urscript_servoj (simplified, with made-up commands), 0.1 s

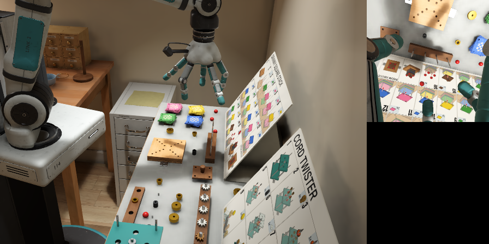R joints -30 7 98 0 74 -35, 480 242 226, -1 0 -100, 43 90 0, 100, tips 0 -63 147, 111 -36 131, 33 45 147, -33 45 147, -111 -36 131. Torso joints 539. Base. Camera 748 -686 658, -28 82 -49, 94 34 3
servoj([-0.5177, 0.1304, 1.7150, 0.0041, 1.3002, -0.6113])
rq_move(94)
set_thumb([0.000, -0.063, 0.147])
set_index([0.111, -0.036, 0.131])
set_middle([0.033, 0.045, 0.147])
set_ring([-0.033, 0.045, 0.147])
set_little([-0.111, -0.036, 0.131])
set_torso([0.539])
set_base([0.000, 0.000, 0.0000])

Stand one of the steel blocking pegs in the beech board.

servoj([-0.5036, 0.1506, 1.7230, -0.0042, 1.2701, -0.4921])
rq_move(122)
set_thumb([0.000, -0.055, 0.147])
set_index([0.112, -0.036, 0.129])
set_middle([0.026, 0.036, 0.147])
set_ring([-0.026, 0.036, 0.147])
set_little([-0.112, -0.036, 0.129])
set_base([0.000, 0.000, -0.0001])
